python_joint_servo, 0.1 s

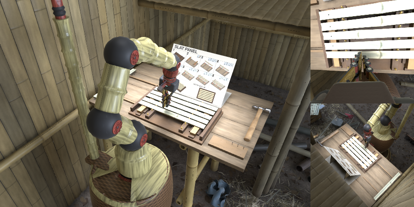R joints -3 -37 61 101 10 50 -3, 411 58 889, 9 14 -99, 0 -99 -14, 2. Torso joints 65. Base. Camera -522 -485 1713, 66 44 -61, 54 -84 -2
arm.servo_j([-0.050, -0.654, 1.058, 1.767, 0.178, 0.877, -0.049])
arm.gripper.move(0.002)
torso.move(0.065)
base.move(0.000, 0.000, 0.000)

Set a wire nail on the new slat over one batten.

arm.servo_j([-0.206, -0.620, 1.047, 1.752, 0.163, 0.849, 0.115])
arm.gripper.move(0.000)
